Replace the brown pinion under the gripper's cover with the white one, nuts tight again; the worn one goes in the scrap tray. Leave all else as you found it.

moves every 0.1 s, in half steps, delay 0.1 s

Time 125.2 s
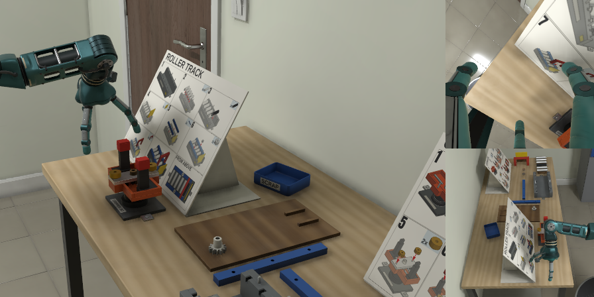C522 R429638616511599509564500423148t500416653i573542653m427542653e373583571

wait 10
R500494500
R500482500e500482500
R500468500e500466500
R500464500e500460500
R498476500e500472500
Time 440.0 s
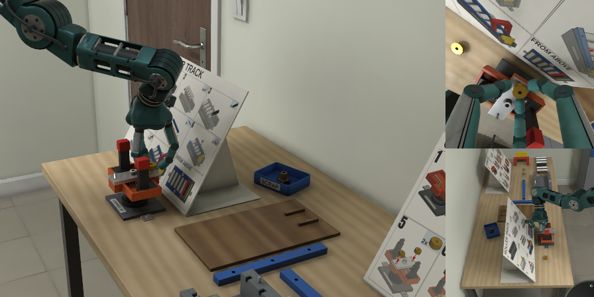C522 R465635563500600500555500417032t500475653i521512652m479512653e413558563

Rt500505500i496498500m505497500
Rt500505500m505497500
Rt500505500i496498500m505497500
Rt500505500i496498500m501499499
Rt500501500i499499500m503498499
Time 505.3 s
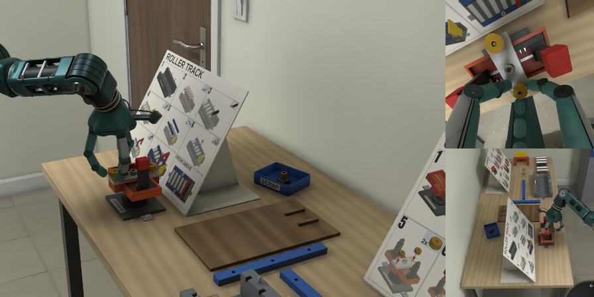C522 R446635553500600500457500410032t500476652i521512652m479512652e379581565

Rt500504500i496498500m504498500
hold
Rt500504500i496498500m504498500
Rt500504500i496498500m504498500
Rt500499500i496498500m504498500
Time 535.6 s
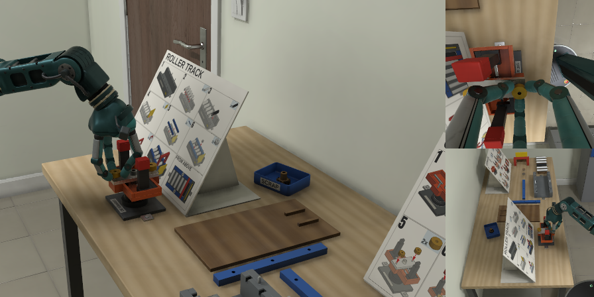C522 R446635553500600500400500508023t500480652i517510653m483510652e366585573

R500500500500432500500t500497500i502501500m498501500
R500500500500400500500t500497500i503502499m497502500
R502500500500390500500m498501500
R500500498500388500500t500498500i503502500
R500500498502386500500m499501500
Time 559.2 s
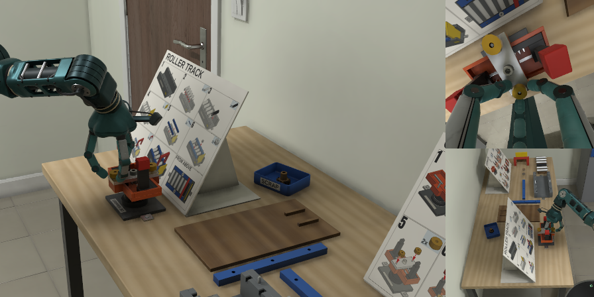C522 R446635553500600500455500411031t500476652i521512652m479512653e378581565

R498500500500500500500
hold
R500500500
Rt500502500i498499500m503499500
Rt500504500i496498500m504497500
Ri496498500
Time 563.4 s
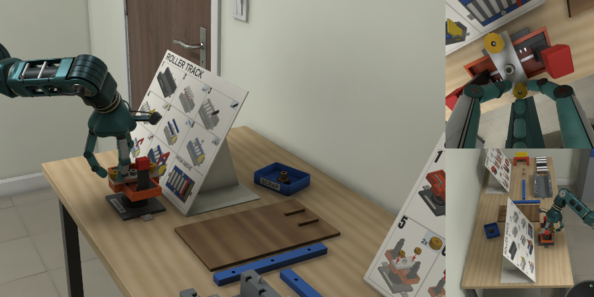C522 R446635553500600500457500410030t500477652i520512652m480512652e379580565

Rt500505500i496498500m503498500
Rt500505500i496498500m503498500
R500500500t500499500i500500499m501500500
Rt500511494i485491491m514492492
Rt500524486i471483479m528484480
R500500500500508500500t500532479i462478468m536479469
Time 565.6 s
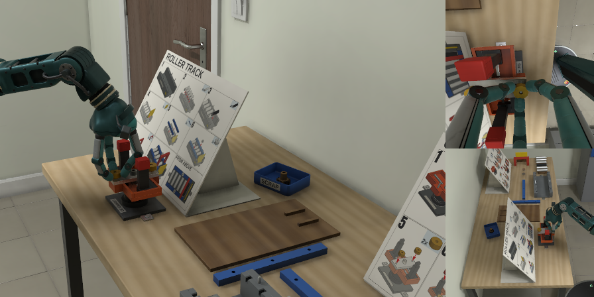C522 R447635553500600499400500508022t500482652i518510653m483510652e366585573

R496502497502416502500t500498499i502501500m498501499
R498500498502394500500i502501500
R500500500502396500500
R502500502502432500500m501500500
R500500502
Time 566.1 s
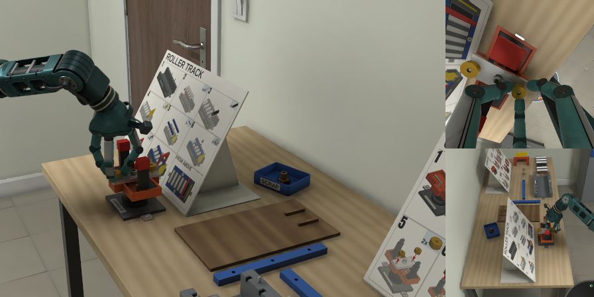C522 R446635552500600499416499446027t500479651i520512652m481511651e371583569

Rt500501500
R498498500500500500500
hold
hold
Rt500497502i499499501m499501502
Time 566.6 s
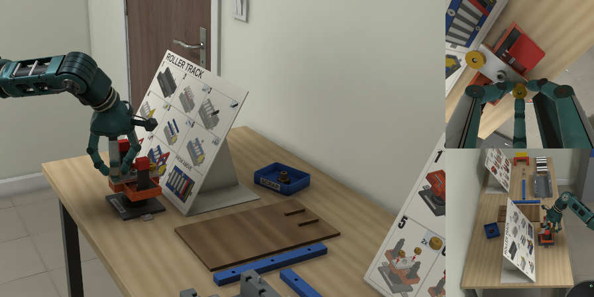C522 R446635553500600500423500436027t500479651i520512652m482510651e373583568

Ri497498501m501500502
R500500500500508500500i496498500m502499501
R500500500500544500500t500499500i495497500m504498500
R500502502500584500500i500500499m504497500
R498502502498606500500t500508497i492496496m508495496
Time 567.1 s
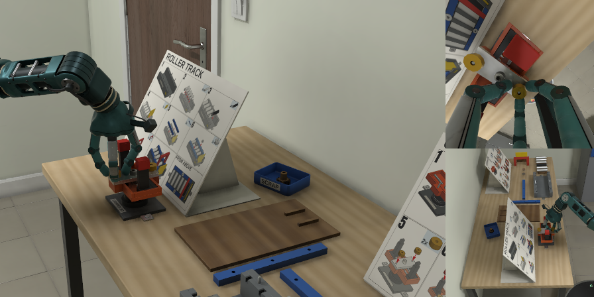C522 R446635552499600500416499446026t500477653i517510653m482510653e372583569

R500500502498602500500t500520491i477487486m522487486
R504500501498568498500t500530483i466480473m533481472
Rt500532480i466480470m536479468
R504498499t500530481i465480470m535480470
Ri464479469
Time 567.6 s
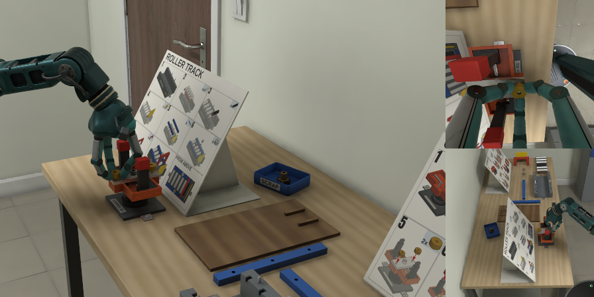C522 R446636553500600500400500509018t500481651i515508651m486508651e366585573

Rt500522488i471484480m528484480
Rt500508497i489494495m510494495
Rt500499500i500500501m499500500
R502498498500498500500t500499500i501500500
R500500498500490500500t500499499i501500499m499501499
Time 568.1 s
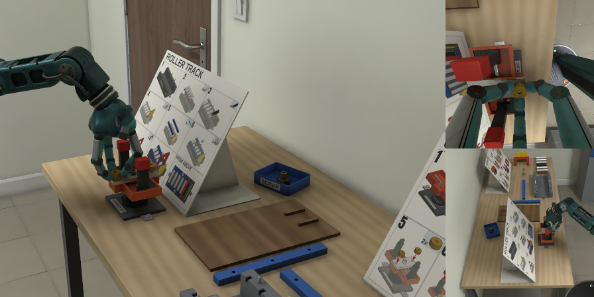C522 R446635553500600500400500509022t500480651i516509652m484509652e366585573

R500502498500456500500t500498499i501501499m499500499
R500500500500418500500
R500500500502396500500t500499500
R500500500502396500500t500501501
R502498498502432500500t500501500
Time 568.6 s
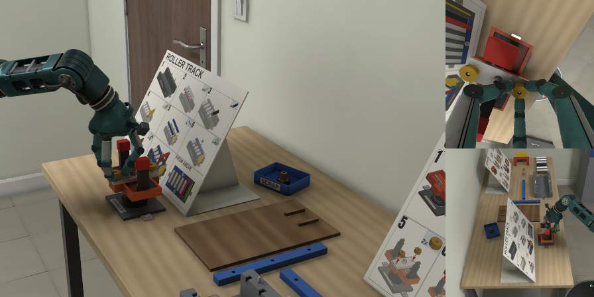C522 R446636553500600499412499453025t500478651i518510651m483510651e369584571

Ri502501500m498501500
Rt500499500
Rm498501501
Rt500499501
Rt500498501i501501501
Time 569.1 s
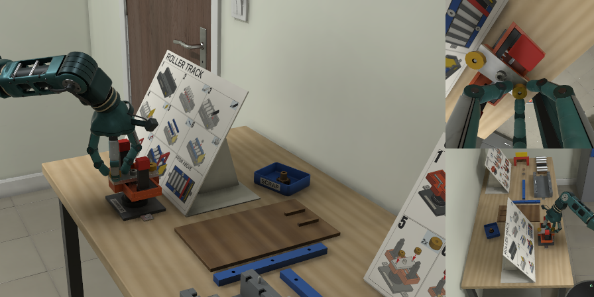C522 R446635553500600500423499436028t500478651i520511651m480511652e373583568

Rt500496501i504502501m497502500
Rt500496501
Rm497502500
Rt500498500
hold
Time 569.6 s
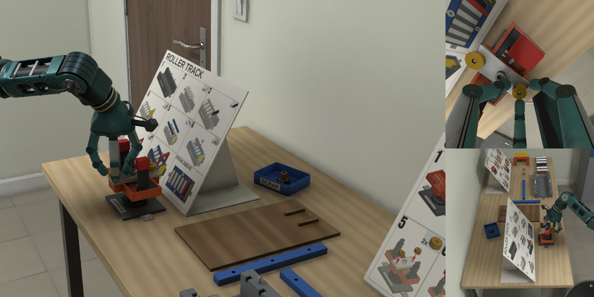C522 R446635553499600500423499436036t500474652i523513652m477513652e373583568

Rt500498500
R500492502
R500476500
R498460500t500499501
R496446497
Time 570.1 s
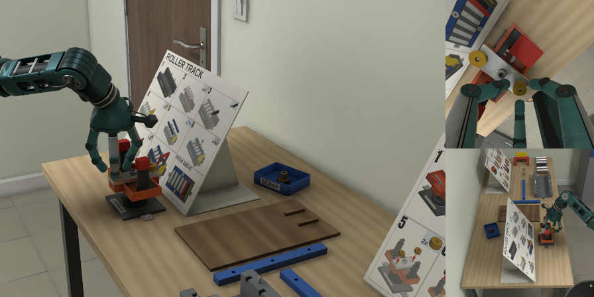C522 R446632553500600500423499436038t500472652i523514652m476514652e373583568

R492436497500500498500
R489428494503502492500
R482432495506508485500
R480444499507512477500
R479460507508514471500
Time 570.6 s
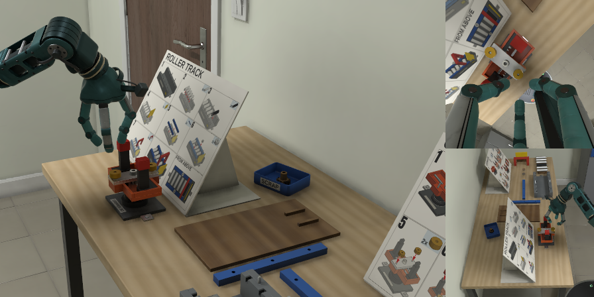C522 R444616552508600502421507439038t500472653i523514652m476514652e372583568

R478470513510516469500
R476476515510516469500
R473476516510516469500
R473478516509516469500
R475478519509516469500
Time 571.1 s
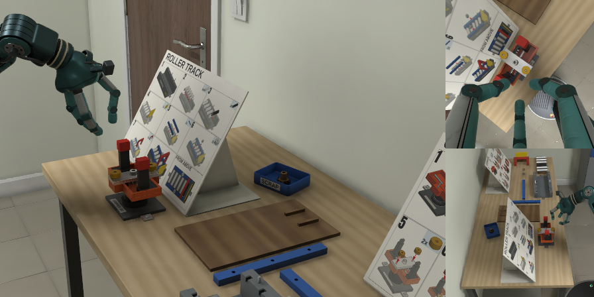C522 R439609555532594507419531451038t500472653i523514652m476514652e356586575

R475480519509516469500
R475480519511516467500
R473480518511516467500
R475478517509516469500
R477480517508514471500
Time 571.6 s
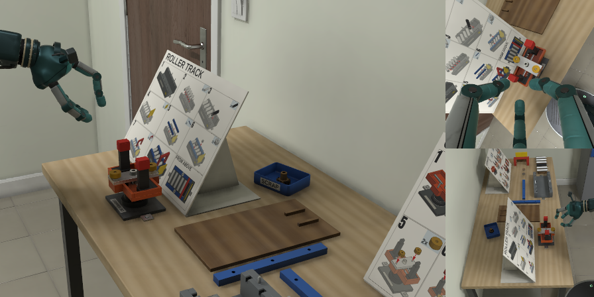C522 R433602560561579508427560467038t500472653i523514652m476514652e338584589

R480482515508514473500
R482486512507512477500
R487490508505508482500
R493496505503504490500
R498498502
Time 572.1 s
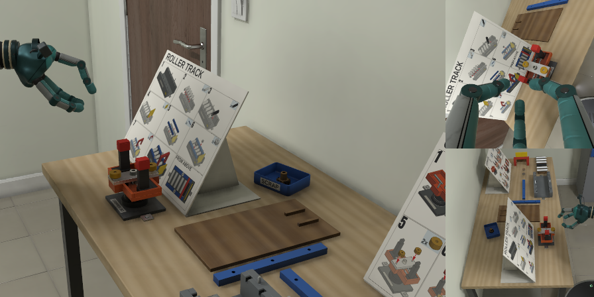C522 R429598563575566505437574477038t500472653i523514652m476514652e327579602

hold
hold
hold
hold
hold
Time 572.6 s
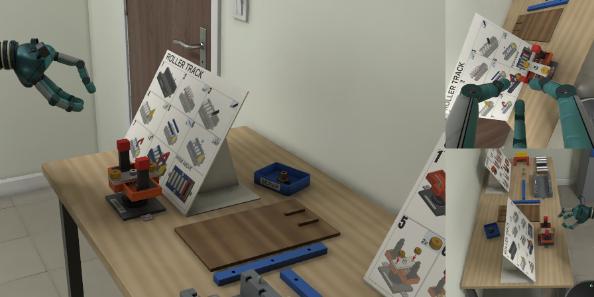C522 R429597563576565505438575478038t500472653i523514652m476514652e327578602

R500500502
hold
hold
hold
hold
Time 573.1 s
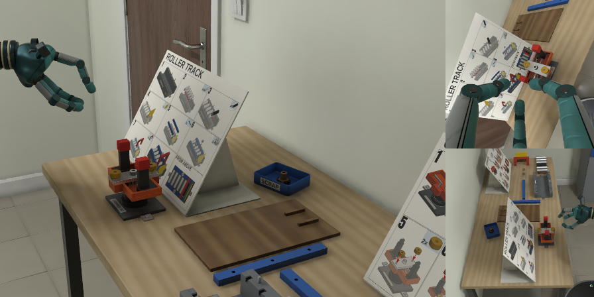C522 R429597563576565505438575478038t500472653i523514652m476514652e327578602

done
